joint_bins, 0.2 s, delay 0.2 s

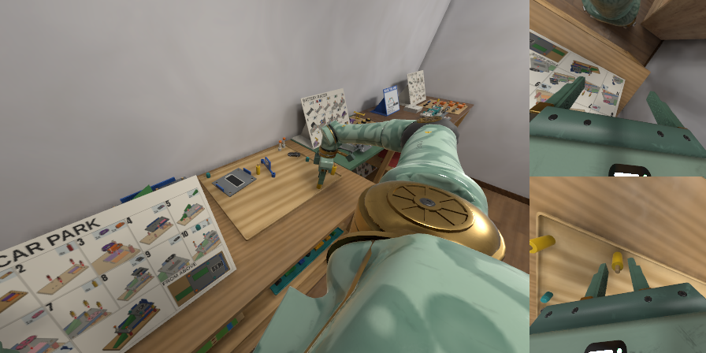R joints 93 99 -106 75 -106 81 111, 295 -694 59, 0 0 -100, -36 93 0, 36. L joints 124 40 -97 124 143 -105 115, 387 138 263, -1 -1 -100, -1 100 -1, 110. Torso joints 276. Base. Head -54 39. Camera 142 -70 543, 46 -63 -62, -81 -59 0

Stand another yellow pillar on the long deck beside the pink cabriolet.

127 126 125 127 131 124 129 83 128 128 128 128 128 128 128 255 128 128 128 128 128 128
